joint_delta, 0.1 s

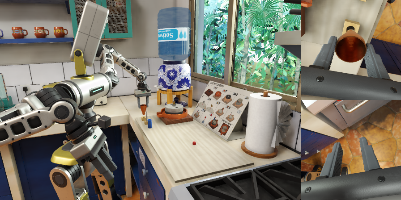R joints 132 104 -118 135 -97 77 19, 358 -352 196, 49 12 -87, 25 -97 0, 31. L joints 41 136 -75 130 -75 53 -61, 152 489 118, 0 0 -100, -81 -58 0, 47. Torso joints 487. Base. Camera 622 -776 531, -30 92 -27, 95 30 -4

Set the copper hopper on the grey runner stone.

L500501507499505506499494 B500500500
